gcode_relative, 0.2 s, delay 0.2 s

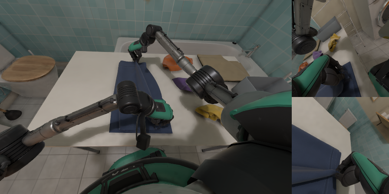R 682 -177 50, 13 -9 -99, 59 81 1, 0, tips 16 33 124, 21 48 125, 3 47 126, -12 48 122, -27 49 109. L 238 -144 70, 0 0 -100, 15 99 0, 0, tips 16 -42 124, 21 -56 126, 2 -52 127, -13 -47 122, -27 -49 110. Base. Head -20 49. Camera 132 -27 468, 51 -23 -83, -34 -94 5

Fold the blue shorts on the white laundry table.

T1 G91 G1 X3.0 Y7.0 Z8.8 A-0.6 B-0.3 C-0.5 S0.0
T2 G91 G1 X5.5 Y15.1 Z22.9
